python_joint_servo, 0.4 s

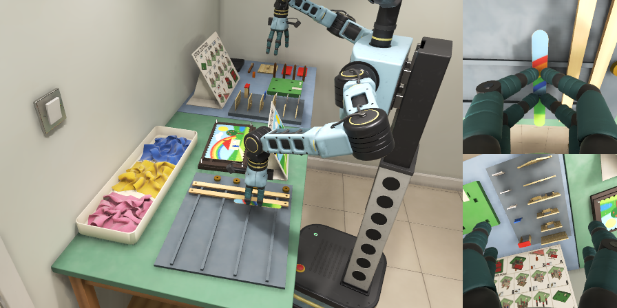R joints 91 48 -66 90 -89 115 133, 495 -252 321, 0 0 -100, 0 100 0, 112, tips 19 -66 131, 19 66 131, -19 66 131, -19 -66 131. L joints 78 115 -104 128 -102 67 -56, 255 452 63, 0 0 -100, 33 -95 0, 1, tips 19 8 129, 19 -9 129, -19 -9 129, -19 9 129. Torso joints 709. Base. Camera -69 1231 798, 39 -74 -56, -88 -48 2
right.servo_j([1.593, 0.830, -1.152, 1.578, -1.551, 2.006, 2.327])
right.gripper.move(0.112)
right.move_thumb(0.019, -0.066, 0.131)
right.move_index(0.019, 0.066, 0.131)
right.move_middle(-0.019, 0.066, 0.131)
right.move_ring(-0.019, -0.066, 0.131)
left.servo_j([1.355, 2.015, -1.823, 2.239, -1.786, 1.161, -0.982])
left.gripper.move(0.001)
left.move_thumb(0.019, 0.008, 0.129)
left.move_index(0.019, -0.009, 0.129)
left.move_middle(-0.019, -0.009, 0.129)
left.move_ring(-0.019, 0.009, 0.129)
torso.move(0.709)
base.move(0.000, 0.000, 0.000)

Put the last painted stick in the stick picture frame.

left.servo_j([1.378, 1.709, -1.749, 2.166, -1.763, 1.247, -0.753])
left.gripper.move(0.000)
left.move_thumb(0.019, -0.003, 0.124)
left.move_index(0.019, 0.009, 0.119)
left.move_middle(-0.019, 0.011, 0.119)
left.move_ring(-0.019, -0.010, 0.119)
